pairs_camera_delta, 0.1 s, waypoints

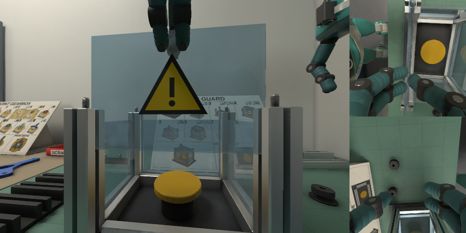R 303 -63 200, 1 100 0, -10 0 -100, 43, tips 0 -30 145, 12 30 146, -12 30 147. L -2 -88 136, -1 100 -5, 10 5 99, 0, tips 0 8 144, 12 -8 146, -12 -8 146. Base. Head 6 0. Camera 177, 0 -100 0

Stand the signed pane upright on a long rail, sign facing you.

R: position x=-1 y=+0 z=+0 rotation rx=+0.0 ry=-0.9 rz=+0.0 grip=+1 thumb thumb_x=+0 thumb_y=+0 thumb_z=+0 index index_x=+0 index_y=+0 index_z=+0 middle middle_x=+0 middle_y=+0 middle_z=+0 | L: position x=+0 y=+10 z=+0 rotation rx=+0.0 ry=+0.0 rz=+0.0 thumb thumb_x=+0 thumb_y=-22 thumb_z=-13 index index_x=+0 index_y=+19 index_z=-10 middle middle_x=+0 middle_y=+19 middle_z=-10 | base forward=+0 left=+0 turn_left=+0.0 | head pan=-0.7 tilt=+0.2
